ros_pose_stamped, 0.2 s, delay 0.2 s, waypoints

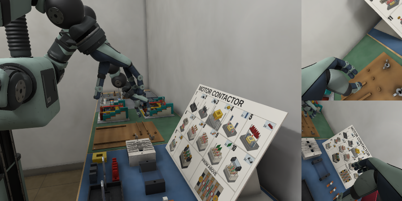R 368 -297 303, -1 0 -100, 95 30 0, 81, tips 13 -10 103, 18 89 104, 3 90 105, -11 90 102. L 479 153 102, 2 1 -100, -98 -21 -2, 18, tips 12 -24 104, 20 -55 105, 5 -54 105, -8 -34 55. Base. Camera 367 -780 394, 16 96 -23, 98 -17 -4
right_pose: {position: {x: 0.3681, y: -0.2975, z: 0.3030}, orientation: {x: -0.592, y: -0.806, z: 0.000, w: 0.003}}
right_gripper: {position: 0.0806}
right_thumb: {thumb_x: 0.0125, thumb_y: -0.0104, thumb_z: 0.1033}
right_index: {index_x: 0.0178, index_y: 0.0890, index_z: 0.1043}
right_middle: {middle_x: 0.0033, middle_y: 0.0896, middle_z: 0.1053}
right_ring: {ring_x: -0.0106, ring_y: 0.0899, ring_z: 0.1022}
left_pose: {position: {x: 0.4787, y: 0.1530, z: 0.1024}, orientation: {x: -0.779, y: 0.627, z: -0.006, w: 0.010}}
left_gripper: {position: 0.0181}
left_thumb: {thumb_x: 0.0123, thumb_y: -0.0239, thumb_z: 0.1044}
left_index: {index_x: 0.0202, index_y: -0.0548, index_z: 0.1052}
left_middle: {middle_x: 0.0054, middle_y: -0.0544, middle_z: 0.1053}
left_ring: {ring_x: -0.0081, ring_y: -0.0335, ring_z: 0.0553}
base: {forward: 0.0000, left: 0.0000, turn_left: 0.000}

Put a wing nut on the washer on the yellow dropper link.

right_pose: {position: {x: 0.3687, y: -0.2953, z: 0.3036}, orientation: {x: -0.594, y: -0.804, z: 0.001, w: 0.002}}
left_pose: {position: {x: 0.5036, y: 0.0871, z: 0.0640}, orientation: {x: -0.864, y: 0.504, z: -0.003, w: 0.004}}
left_gripper: {position: 0.0175}
left_thumb: {thumb_x: 0.0127, thumb_y: -0.0240, thumb_z: 0.1045}
left_index: {index_x: 0.0202, index_y: -0.0549, index_z: 0.1051}
left_middle: {middle_x: 0.0054, middle_y: -0.0545, middle_z: 0.1053}
left_ring: {ring_x: -0.0081, ring_y: -0.0344, ring_z: 0.0545}
base: {forward: -0.0004, left: 0.0001, turn_left: 0.000}
